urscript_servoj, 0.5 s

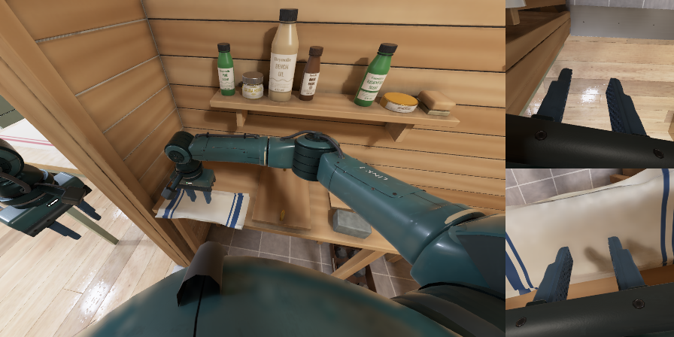R joints 73 -2 -87 69 73 -88 92, 459 79 40, 0 0 -100, 35 94 0, 40. L joints 106 75 -112 120 -90 82 -78, 373 327 130, 0 0 -100, -84 54 0, 39. Torso joints 303. Base. Head -12 46. Camera 108 -17 512, 68 -15 -72, -21 -98 0
servoj([1.2697, -0.0356, -1.5132, 1.2124, 1.2682, -1.5305, 1.6061]) # right
rq_move(161) # right
servoj([1.8454, 1.3037, -1.9490, 2.1012, -1.5654, 1.4325, -1.3610]) # left
rq_move(165) # left
set_torso([0.303])
set_base([0.000, 0.000, 0.0000])
set_head([-0.2103, 0.8019])

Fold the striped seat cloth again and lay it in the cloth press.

servoj([1.2520, -0.0387, -1.5470, 1.1910, 1.2616, -1.4880, 1.5991]) # right
servoj([1.8405, 1.3029, -1.9523, 2.1003, -1.5701, 1.4260, -1.3607]) # left
set_torso([0.305])
